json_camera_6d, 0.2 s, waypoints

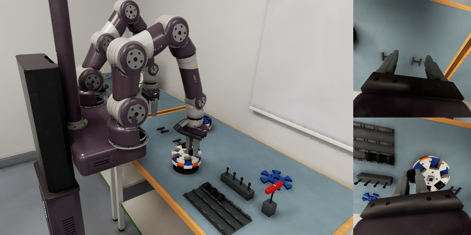R 64 137 1030, -3 92 39, -81 -25 52, 20. L -136 -33 1301, -5 91 41, -57 -36 74, 70. Base. Camera 669, 4 -91 -41
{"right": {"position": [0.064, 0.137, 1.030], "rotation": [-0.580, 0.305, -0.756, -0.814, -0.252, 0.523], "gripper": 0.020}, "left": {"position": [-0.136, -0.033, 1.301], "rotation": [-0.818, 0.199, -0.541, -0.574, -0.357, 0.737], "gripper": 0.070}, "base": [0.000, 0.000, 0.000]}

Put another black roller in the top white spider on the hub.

{"right": {"position": [0.027, 0.115, 1.072], "rotation": [-0.491, 0.330, -0.806, -0.870, -0.234, 0.434], "gripper": 0.000}, "left": {"position": [-0.136, -0.033, 1.301], "rotation": [-0.818, 0.199, -0.540, -0.574, -0.356, 0.737], "gripper": 0.070}, "base": [0.000, 0.000, 0.000]}
